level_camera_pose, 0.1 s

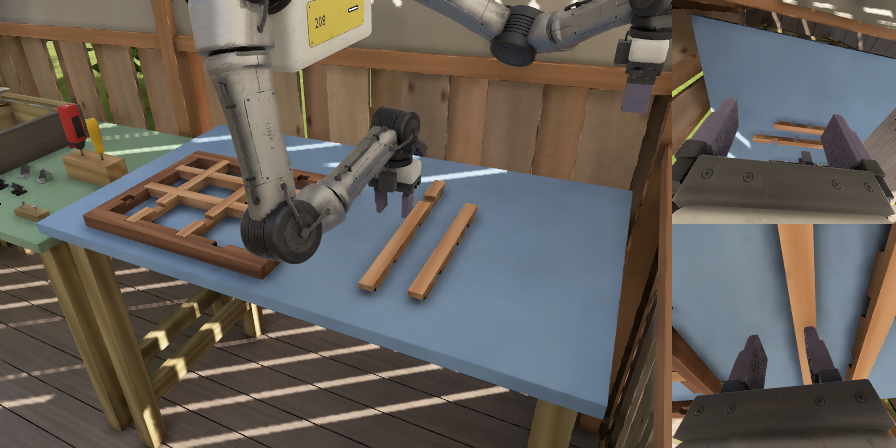R 96 544 961, 0 100 0, 89 0 -45, 44. L 520 318 923, 0 100 0, -47 0 -88, 94. Camera 1465, -2 52 86, 100 5 0
R524636490500600500589500455044 L630580481500600500453500412094

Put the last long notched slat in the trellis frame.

R528639488 L630579481
